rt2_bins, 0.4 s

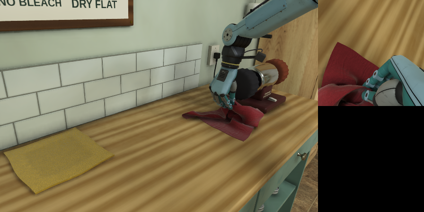R 460 -619 956, -38 -28 -88, 71 53 -47, 0, tips 15 38 125, 21 51 126, 4 49 126, -12 47 121, -28 49 109. Camera 710 195 1285, 0 -92 -39, -100 -2 3

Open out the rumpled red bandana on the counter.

0 135 135 114 131 125 128 255 128 128 128 128 128 128 128 128 128 128 128 128 128 128 128
